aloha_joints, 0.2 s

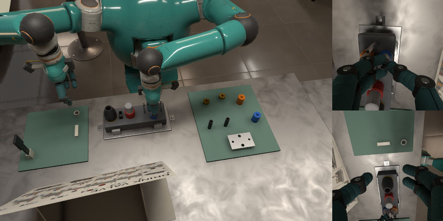R joints 118 87 -56 105 113 -112 -127, 446 -292 205, 0 1 -100, -100 1 0, 48, tips 0 -33 146, 12 32 146, -12 32 147. L joints 134 36 -84 86 -68 89 77, 476 -41 100, -4 1 -100, 100 0 -4, 0, tips 0 7 146, 12 -10 147, -12 -7 146. Torso joints 379. Base. Camera 979 -81 821, -56 9 -82, 16 99 1
[2.332, 0.632, -1.460, 1.495, -1.192, 1.550, 1.353, 0.00, 0.000, 0.007, 0.146, 0.012, -0.010, 0.147, -0.012, -0.007, 0.146, 2.058, 1.520, -0.985, 1.840, 1.979, -1.951, -2.212, 0.38, 0.000, -0.033, 0.146, 0.012, 0.032, 0.146, -0.012, 0.032, 0.147, 0.379, 0.000, 0.000, 0.000]

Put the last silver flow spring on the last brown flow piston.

[2.330, 0.632, -1.461, 1.497, -1.194, 1.548, 1.353, 0.00, 0.000, 0.002, 0.144, 0.012, -0.006, 0.145, -0.012, -0.006, 0.146, 2.058, 1.520, -0.985, 1.840, 1.979, -1.951, -2.212, 0.38, 0.000, -0.033, 0.146, 0.012, 0.031, 0.146, -0.012, 0.032, 0.147, 0.379, 0.000, 0.000, 0.000]
